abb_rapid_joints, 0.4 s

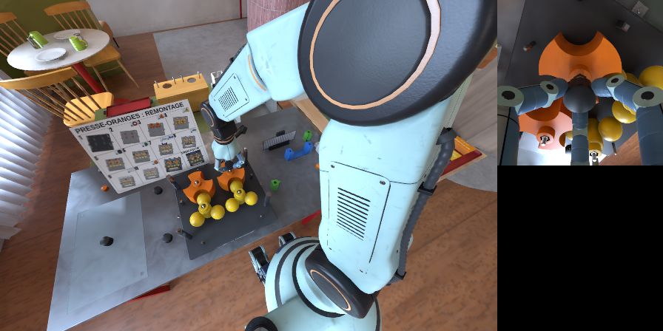R joints -17 11 117 -3 43 -159, 379 122 960, 0 1 -100, -100 3 0, 27, tips 0 -22 145, 19 10 145, -18 10 145. Torso joints 255. Base. Camera 38 183 1489, 49 -21 -85, -38 -92 0
MoveAbsJ [-17.3,11.3,117.1,-3.4,42.9,-158.9], vmax, fine, tool0;
g_MoveTo 27.2;
Set_thumb [0.0,-22.4,145.4];
Set_index [19.0,10.4,145.1];
Set_middle [-18.0,10.3,145.0];
Set_torso [255.0];
Set_base [0.0,0.0,0.0];

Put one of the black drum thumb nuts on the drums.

MoveAbsJ [-17.5,12.2,117.5,-4.1,42.1,-158.2], vmax, fine, tool0;
g_MoveTo 12.2;
Set_thumb [0.0,-9.3,139.4];
Set_index [1.3,0.7,136.1];
Set_middle [-1.6,0.2,136.0];
Set_base [0.0,-0.1,0.0];
